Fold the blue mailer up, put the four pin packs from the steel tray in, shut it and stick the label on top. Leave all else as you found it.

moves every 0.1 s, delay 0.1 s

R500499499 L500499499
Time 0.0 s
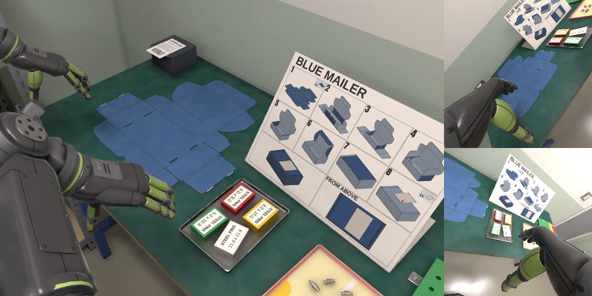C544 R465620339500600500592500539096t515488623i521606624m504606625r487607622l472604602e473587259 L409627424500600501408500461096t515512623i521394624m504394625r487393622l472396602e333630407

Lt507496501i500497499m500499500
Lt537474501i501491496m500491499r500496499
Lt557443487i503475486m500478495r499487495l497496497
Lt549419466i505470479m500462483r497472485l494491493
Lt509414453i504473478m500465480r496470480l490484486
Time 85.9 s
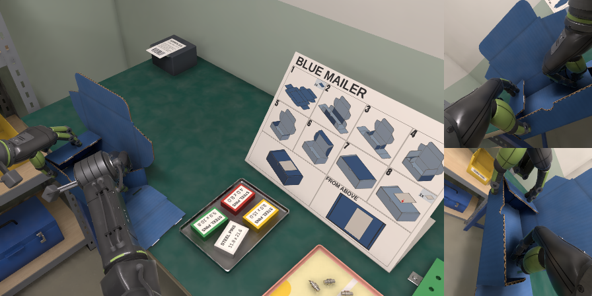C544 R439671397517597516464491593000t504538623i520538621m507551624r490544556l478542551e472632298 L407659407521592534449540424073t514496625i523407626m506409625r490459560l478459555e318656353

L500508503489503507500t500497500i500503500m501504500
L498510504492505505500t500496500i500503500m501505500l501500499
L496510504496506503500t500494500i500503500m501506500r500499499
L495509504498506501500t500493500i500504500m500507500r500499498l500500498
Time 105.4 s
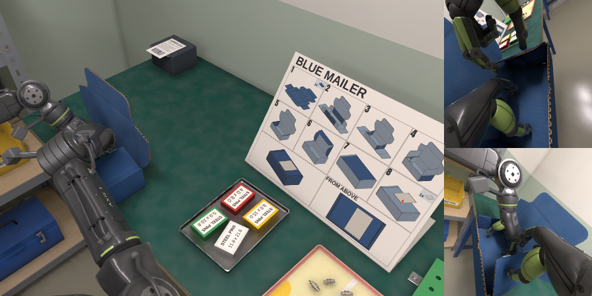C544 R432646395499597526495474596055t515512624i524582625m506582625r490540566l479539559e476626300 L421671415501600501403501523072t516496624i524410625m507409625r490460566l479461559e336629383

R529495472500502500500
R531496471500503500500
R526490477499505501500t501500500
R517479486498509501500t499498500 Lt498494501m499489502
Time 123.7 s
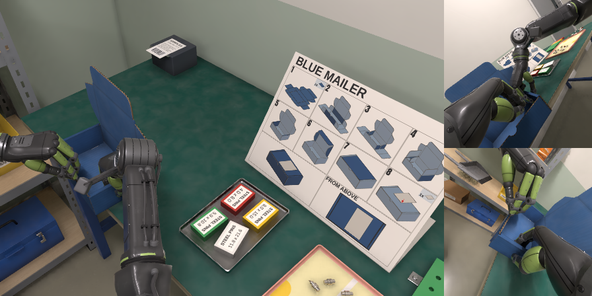C544 R442665389496600503437495577003t518542622i527559626m508561625r490544556l478541551e471633297 L416652391552585510417553485000t515457624i524449626m506450625r490459563l479461557e307651362

L456511530502487492500t501489496i498507497m499506497r500500498l500499498
L460519529502487492500t501488496m499506497
Rt503524488i495483493m497488495 L467528527502486492500t501487495i498508497m499507497r500500498
Rt503520491i495485494m497491496 L481530523502489494500t501487494m500507496l500500499
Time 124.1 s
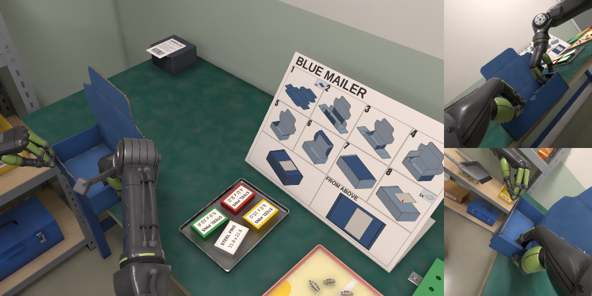C544 R441665388496600503437495577003t517542622i526560626m508561625r490544556l478541551e471633297 L398658404559577524428563472000t515455623i524450625m506450625r490459562l478460556e288650353

Rt504524488i495483493m498489494 L500524518502494497500
R504500502t505523489m499489495 L515515514t501488495
R511500506500499500500t505521490i497485494m500490495 L521506510500499500500t501484493i496509496m499508496r500499499
R519499509500498500500t505524488i497483493m500489495 L522501509500498500500t501483492i496510495m498508495l501500499
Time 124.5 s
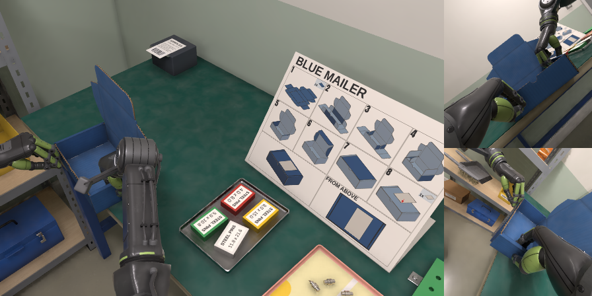C544 R442665389496600503437495577004t517542622i523560626m506560625r490544556l478541551e471633297 L399667412560574530433567468000t516455623i525450626m507451624r490459561l478460555e289651351

R525499513500498500500t505527486i497481492m500488495 L524500509500498500500t502482492m498509495
R529499515500498500500 L527499511500498501500t502481491i496511495e536509500
R531499517500497500500 L529499512500497501500t503481491i496511495m501509495r499500499l500499499
R532499518500497500500t505530483i498479491m498486493 L530499513500497500500t503480490i496512494m501509494
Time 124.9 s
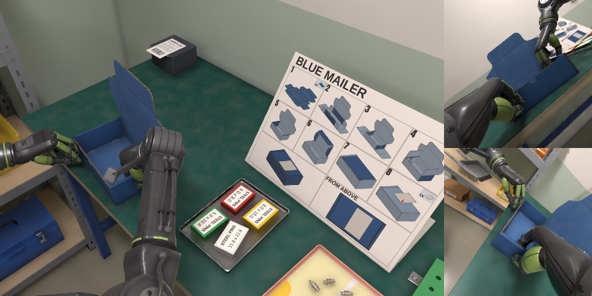C544 R453665395495600503434495575003t517542622i522561626m507560625r490544556l478541551e472630303 L410667417558575531434566465000t515453622i523449625m504452624r490458560l479460554e301654353

R534500518500497499500 L529499513500497500500t503479490i497514494m499510494
R532500518m499487493 L529499512501497500500t502478489r500499499
R530500517500498499500 L527499512501497500500t503478488i497516493m499511493l500500499
R527500515500498499500 L525499511500497500500t502479489i496515493m497510494
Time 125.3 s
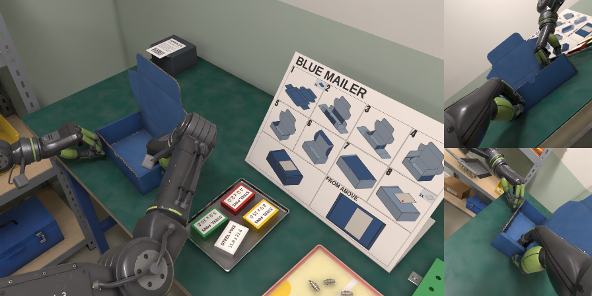C544 R467665403495600502431495572003t517542622i522561626m506560625r490544556l478541551e470623313 L423667423557575534435566463000t517453622i524448626m508452624r490458559l478459553e317655354

R523500512500498499500 L521498509t502477488i495516493m498511493r500500499
R516500508t503517492i499488496m499493497 L515498506500498500500t503475486m498512492
R507500503t500502500i500499500m500499500 L507499502
R500499500t500498500i500502500m500502500 L497497496t503477486i493512494m499512493l501500499
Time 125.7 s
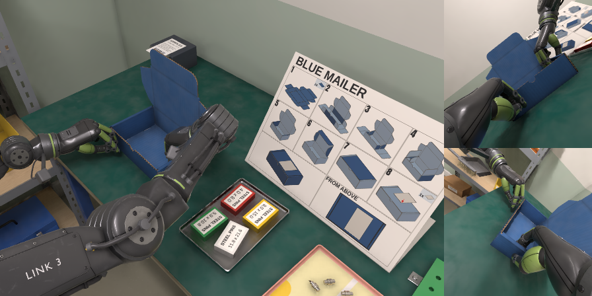C544 R476665409495600502429495570005t517542622i523561626m507561625r490544556l478541551e466612326 L432667427556575535436566461000t516449621i526453624m505454622r490458558l478459552e329654355

R498499500t500496500i499504500m500503500 L486493488t501486493i494508496m500507497
R497494500t499489500i499508499m500509499r500499502l500500501 L480484483t501489494i495507496m500504497l501500500
R496484499t498478501i500514499m500516500r500499504l501499504 L480471482t500504500i499496500m500492501r500500502l501501503e482505492
R495472496t499485502i501508500m500510501r500498506l500499503 L484460485t498513503i499495500m500489502r500501504l500501503e481499506
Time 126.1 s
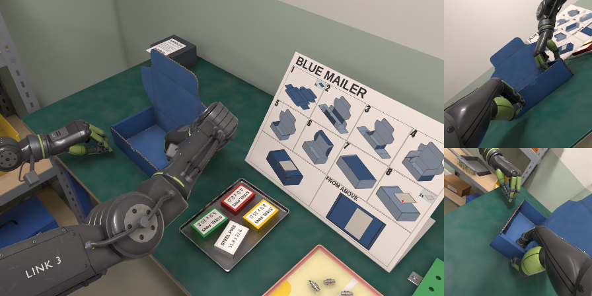C544 R476664409496600502429495570019t517534622i522568626m507568625r490543557l478541552e466612326 L426663422556575536436566460000t517449621i525449625m506455622r490458558l479459552e326656351

R492461492t499487502i501507500m500506501r500499503l501498505 L488455488t499527504i499480500m501476503r500502507l500501506e482493518
R492458485t500491501i501506500m500505500r500498504l500500503 L492462492t499534505i500480501m501473504l500501505e487492520
R495465474r500498504l500500503 L496480495t498527502i499482500m500478502r500501504e493495512
R498478473t500496500l500500502 Li499490499r500500502
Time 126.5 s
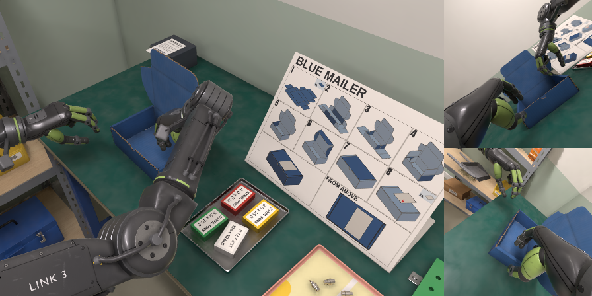C544 R473647403496600503429496570049t515515624i523580626m507580625r490540563l478540557e474613316 L421646417556575536436566460037t515479625i524427626m507427625r490460565l479461559e318654356

R499489484r500500502 Li499495499
Rl501500501 L500499500i500498500
R499499500r500500501l501500501
Rr500500501
